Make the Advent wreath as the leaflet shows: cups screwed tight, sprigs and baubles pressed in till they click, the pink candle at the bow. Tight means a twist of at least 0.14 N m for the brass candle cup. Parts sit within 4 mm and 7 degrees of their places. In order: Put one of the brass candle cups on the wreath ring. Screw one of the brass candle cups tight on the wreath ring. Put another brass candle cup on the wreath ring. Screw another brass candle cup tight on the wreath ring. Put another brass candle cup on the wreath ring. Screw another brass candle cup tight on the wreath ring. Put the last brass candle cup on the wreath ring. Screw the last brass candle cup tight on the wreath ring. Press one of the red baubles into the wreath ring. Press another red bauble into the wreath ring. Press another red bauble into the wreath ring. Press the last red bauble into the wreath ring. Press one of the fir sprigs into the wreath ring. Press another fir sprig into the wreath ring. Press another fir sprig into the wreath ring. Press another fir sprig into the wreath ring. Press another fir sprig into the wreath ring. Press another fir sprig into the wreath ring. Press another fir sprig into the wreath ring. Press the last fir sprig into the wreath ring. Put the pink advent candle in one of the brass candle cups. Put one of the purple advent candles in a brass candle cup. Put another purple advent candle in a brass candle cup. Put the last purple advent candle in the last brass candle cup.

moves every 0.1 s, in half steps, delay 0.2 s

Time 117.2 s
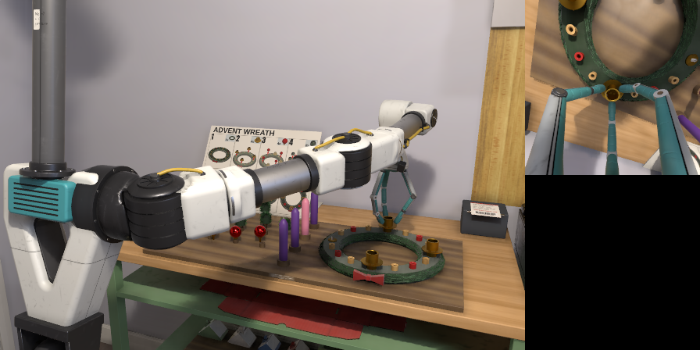C515 R586612554500600501407499537031t500477699i518511699m480510699e540552478

R495496496500354500500i501500500
R495496496500354500500m500501500
R494498498500352500500
R494498498502352501500
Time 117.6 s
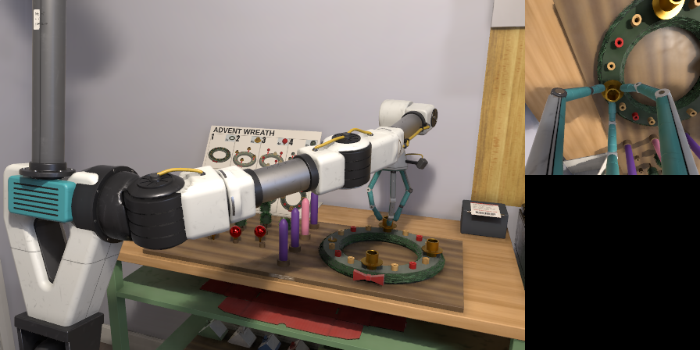C515 R587612554499600500412499452035t500476699i520512699m479511699e540552478

R497498497500352500500
R496496498500352500500
R494496498500352500500
R494496498502352501500
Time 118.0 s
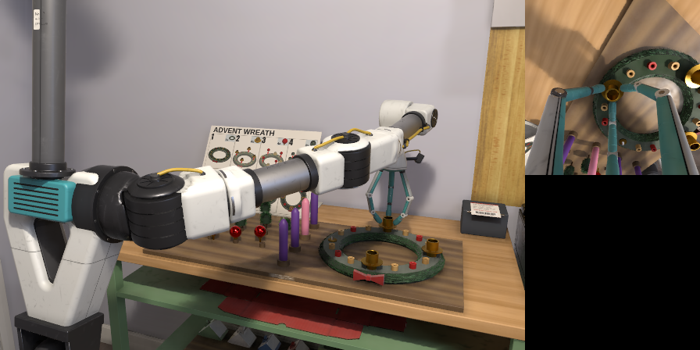C515 R587612554499600500481499402035t500476699i520512699m480512699e540552478

R494496498502352501500
R496496498500352500500
R496496498500354500500
R494496498500354500500
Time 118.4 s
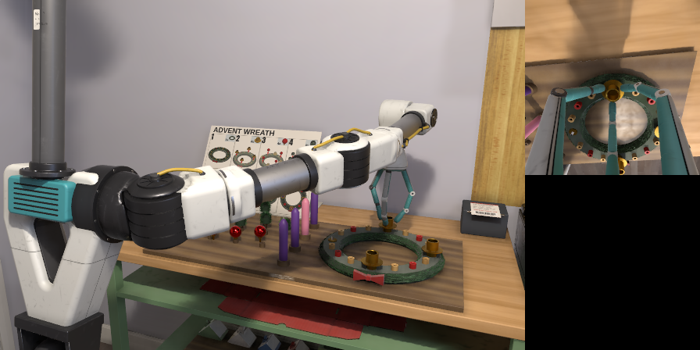C515 R587612554499600499563500423035t500476699i520512699m480512699e540552479

R495498496500352500500
R495498496500360500500
R495498496500400500500
hold
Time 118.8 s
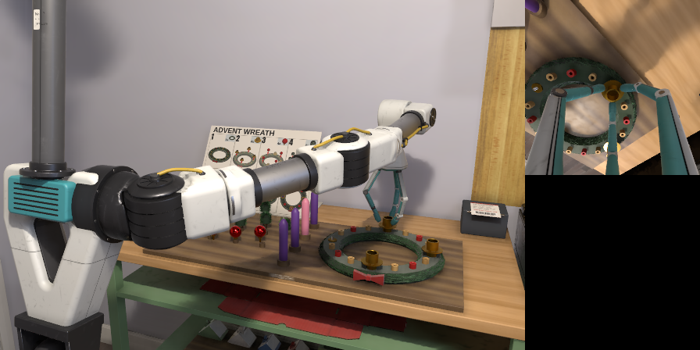C515 R587612555500600498600500499035t500476699i520512699m480512699e540552479

hold
R496496498
hold
hold
